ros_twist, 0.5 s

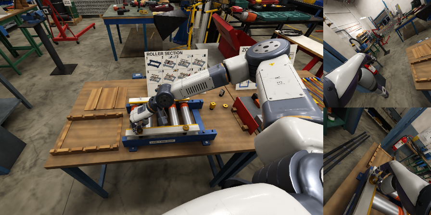R 498 -115 132, 4 6 -100, 37 93 8, 0, tips 7 46 118, 31 60 127, 5 50 123, -10 40 61, -21 40 55. L 443 394 484, 42 0 -91, -91 0 -42, 96, tips 15 12 123, 21 -106 124, 4 -106 125, -13 -107 122, -28 -104 102. Base. Camera 123 -38 665, 61 -31 -73, -45 -89 0

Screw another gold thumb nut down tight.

right_twist: {linear: {x: 0.014, y: -0.002, z: 0.005}, angular: {x: 0.00, y: 0.00, z: 0.00}}
right_gripper: {position: 0.000}
right_thumb: {thumb_x: -0.004, thumb_y: -0.006, thumb_z: 0.009}
right_index: {index_x: 0.001, index_y: 0.001, index_z: 0.004}
right_middle: {middle_x: 0.000, middle_y: 0.000, middle_z: 0.003}
right_ring: {ring_x: 0.000, ring_y: 0.002, ring_z: -0.006}
right_little: {little_x: -0.001, little_y: 0.001, little_z: -0.005}
left_twist: {linear: {x: 0.000, y: 0.000, z: 0.000}, angular: {x: 0.00, y: 0.00, z: 0.00}}
left_gripper: {position: 0.096}
left_thumb: {thumb_x: 0.000, thumb_y: 0.000, thumb_z: 0.000}
left_index: {index_x: 0.000, index_y: 0.000, index_z: 0.000}
left_middle: {middle_x: 0.000, middle_y: 0.000, middle_z: 0.000}
left_ring: {ring_x: 0.000, ring_y: 0.000, ring_z: 0.000}
left_little: {little_x: 0.000, little_y: 0.000, little_z: 0.000}
cmd_vel: {linear: {x: 0.000, y: 0.000}, angular: {z: 0.000}}
